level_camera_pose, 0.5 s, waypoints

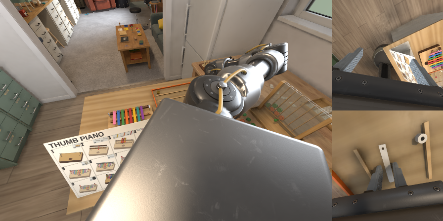R 244 666 568, 0 100 0, -99 0 -16, 24. L -568 223 59, 0 100 0, 41 0 91, 110. Head -66 52. Camera 1472, 0 79 62, 100 0 0
R561666392500600500401500484024 L358556265500600500541500591110 E500500

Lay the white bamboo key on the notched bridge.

R561668392500600501401500484024 E501500
